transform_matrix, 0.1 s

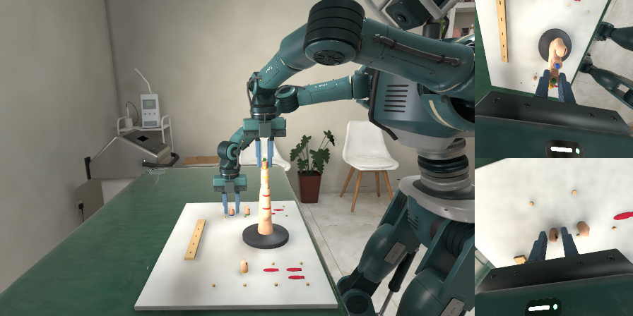R 553 -156 35, 0 1 -100, -100 -1 0, 28. L 444 15 245, 0 0 -100, -100 -3 0, 18. Base. Camera 478 810 452, 5 -97 -24, -100 -4 -4
right matrix: 0.006 -1.000 -0.004 0.553 -1.000 -0.006 0.008 -0.156 -0.008 0.004 -1.000 0.035; gripper: 0.028
left matrix: 0.034 -0.999 0.004 0.444 -0.999 -0.033 0.003 0.015 -0.003 -0.004 -1.000 0.245; gripper: 0.018
base: 0.000 0.000 0.000

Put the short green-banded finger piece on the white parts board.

right matrix: 0.006 -1.000 -0.003 0.551 -1.000 -0.006 0.008 -0.157 -0.008 0.003 -1.000 0.066
left matrix: 0.033 -0.999 0.004 0.446 -0.999 -0.033 0.002 0.018 -0.002 -0.004 -1.000 0.264; gripper: 0.010
